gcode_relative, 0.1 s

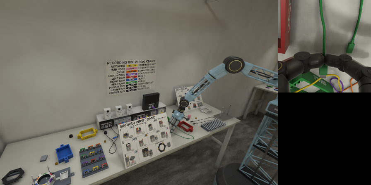R 645 -564 838, 13 -12 -98, 93 36 8, 0, tips 0 -13 158, 30 110 169, 0 8 160, -30 109 168. Base. Camera 1479 234 1636, -43 -81 -39, -89 45 5

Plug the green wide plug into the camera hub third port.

G91 G1 X-0.1 Y0.2 Z0.8 A0.0 B0.0 C0.0 S0.5
